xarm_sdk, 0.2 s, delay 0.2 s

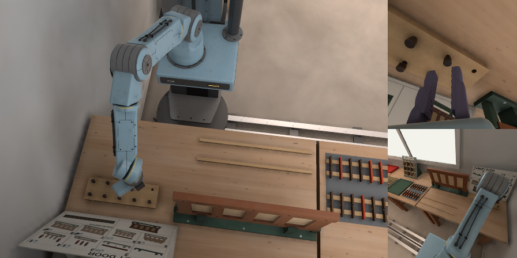R 638 -94 64, 0 -1 -100, -71 70 0, 21. Base. Camera 940 180 1287, -40 -8 -91, -14 99 -2
arm.set_servo_cartesian([637.6, -93.8, 63.6, -179.9, -0.4, -134.5])
arm.set_gripper_position(253)
base.move(0.0, 0.0, 0.0)

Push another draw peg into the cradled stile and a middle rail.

arm.set_servo_cartesian([636.4, -94.7, 42.8, -180.3, -0.6, -135.0])
base.move(0.0, 0.2, 0.0)
